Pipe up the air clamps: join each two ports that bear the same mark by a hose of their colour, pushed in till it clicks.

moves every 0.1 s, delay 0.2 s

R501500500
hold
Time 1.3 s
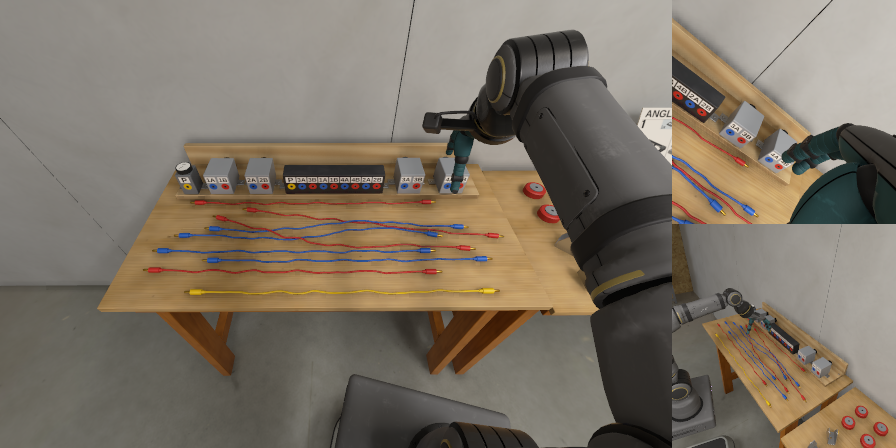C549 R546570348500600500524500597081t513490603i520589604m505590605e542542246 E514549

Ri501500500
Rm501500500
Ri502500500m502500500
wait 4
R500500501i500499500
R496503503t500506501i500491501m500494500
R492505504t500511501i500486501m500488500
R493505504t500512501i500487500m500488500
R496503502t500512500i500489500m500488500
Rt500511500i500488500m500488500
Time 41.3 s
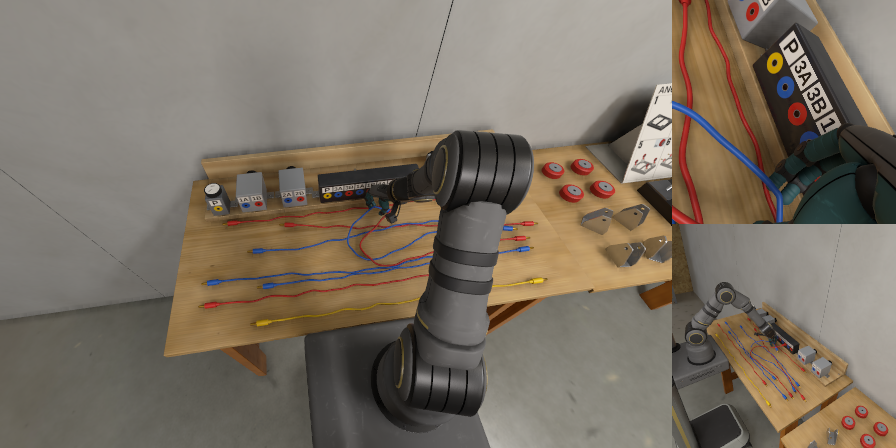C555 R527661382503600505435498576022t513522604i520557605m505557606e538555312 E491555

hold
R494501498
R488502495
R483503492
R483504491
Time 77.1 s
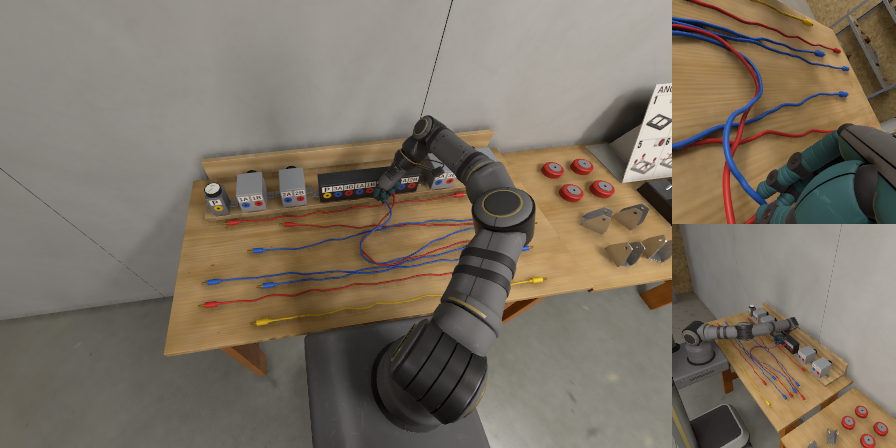C555 R532657390498599513415505447001t516533604i523548607m506547606e566595326 E491555

Rt495505498i497488496m499492496
Rt493505498m499492496
Rt492506498i496487496m499492497
Rt492507498i495486496m500492497
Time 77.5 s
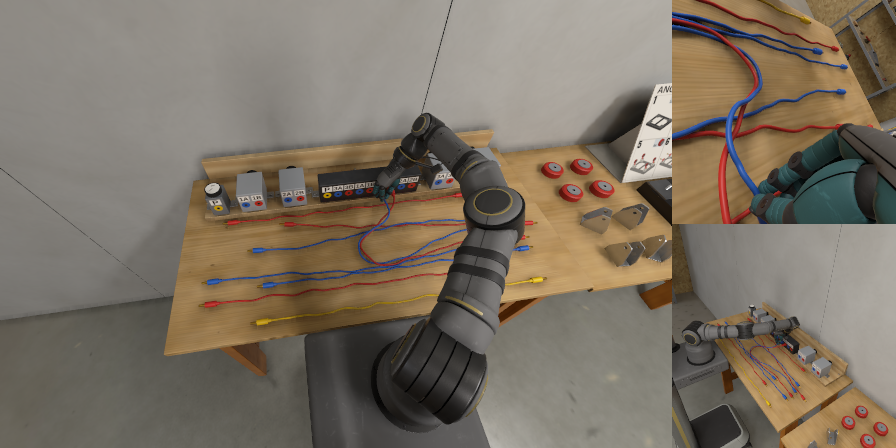C555 R532657392498599513415505447000t522535603i522550607m505547606e565596327 E491555

Rt492508497m500492496
Rt494508497i495486495
R501501502t493504498i496491497m499496497
R501500498500500500500t492495501i497500499m500503499
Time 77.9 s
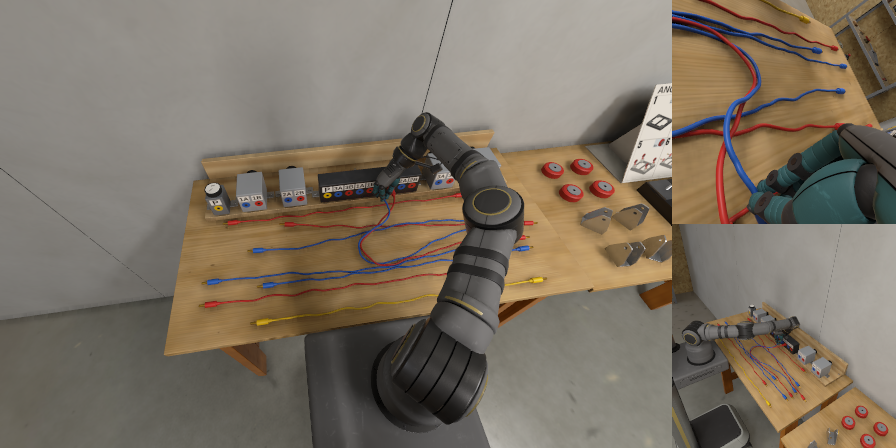C555 R532657392498599513415505447000t524535603i523548607m506545606e565596327 E491555

Rt491490501i498505498m500508499
R501500498t490489501i499506498m500509500
R502502495t490489501i499506498
R503503491501500500500t494494500
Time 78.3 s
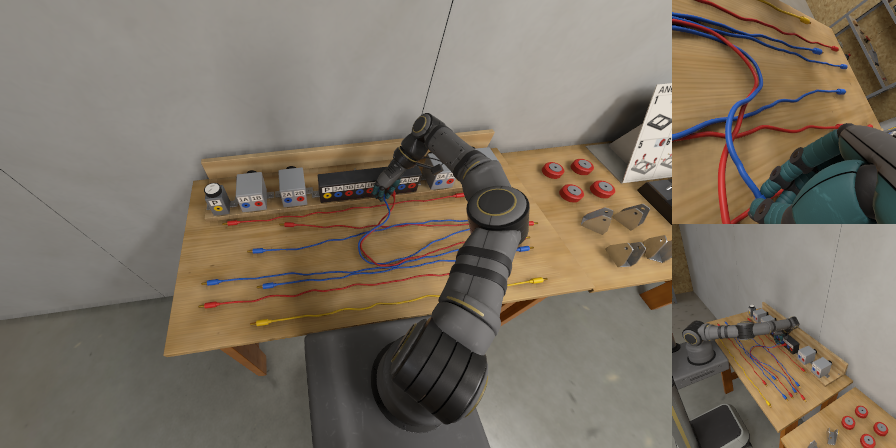C555 R532657391498599513415505447012t517528604i520552605m506552605e566595325 E491555

R503503491t499499500i500501500
Rt501501500i500499501
hold
hold
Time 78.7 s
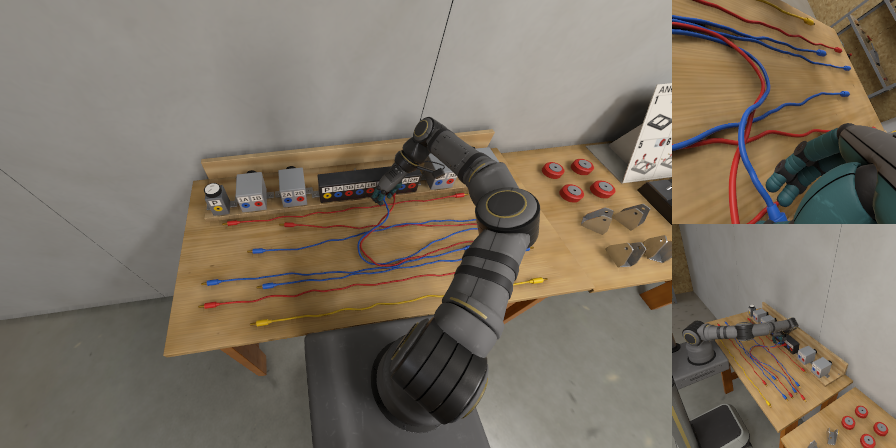C555 R533658388498599514415505447020t512523604i520556605m505555605e568594323 E491555

hold
Rt500502500i500497500m500498500
R500499500500499500500t500504500i500494500m500495500
Rt500504500i500494500
Rt500504500i500494500m500495500
Rt500504500i500493499m500495500
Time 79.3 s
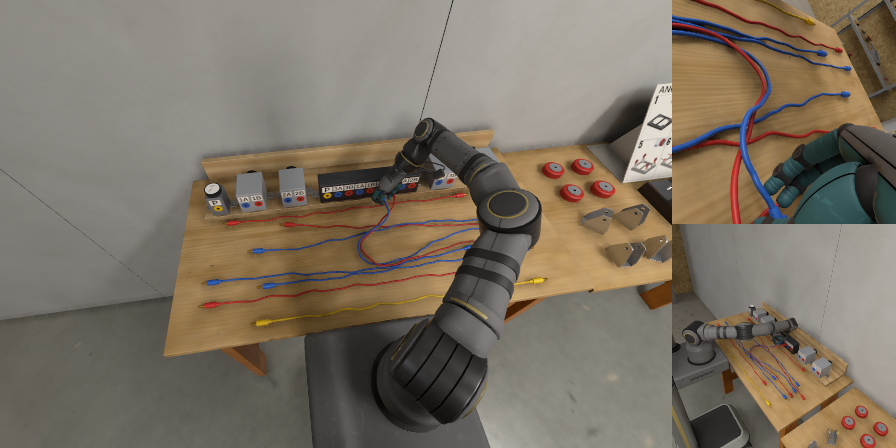C555 R533658388498599514415505447014t513525604i520552606m505553605e569594323 E491555

Rt500504500i500492499m500495500
R501500500t500504500i499492499m500495500
Rt500499500i499492498m500495500
R500500501500501500500t501508497i498493497m500496498
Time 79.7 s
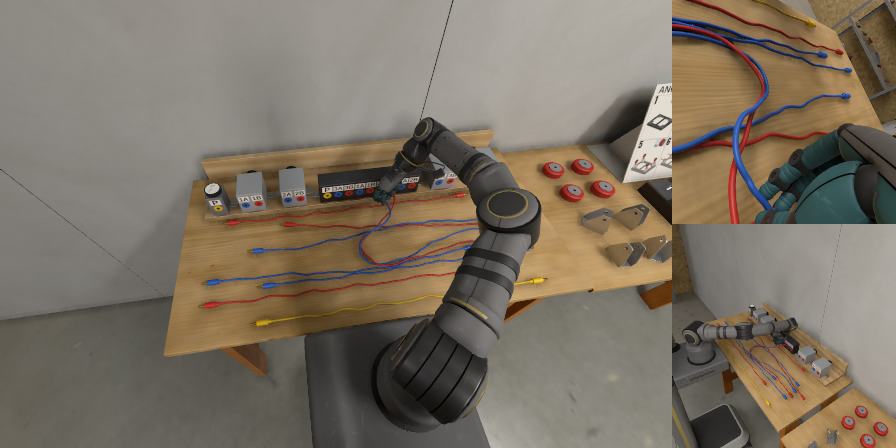C555 R533658388498599514416505447004t513530605i521547607m505546605e569594323 E491555

Rt503524490i495486494m499489494
R500500503t505536480i493480490m498484489
R500500505t506538476i493477488m497482488
R499500507
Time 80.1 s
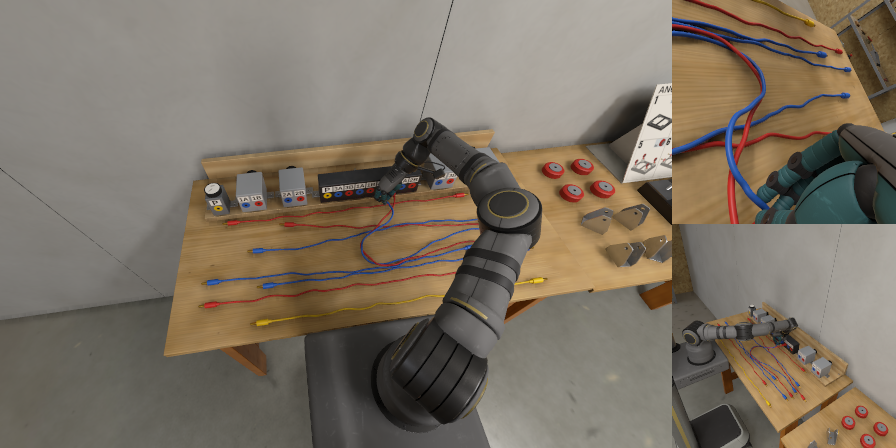C555 R533657388498599514415505447000t513531604i519545606m507544605e569594323 E491555

R499500510
R498500512t505537477
R498501515m498481488
R498501516
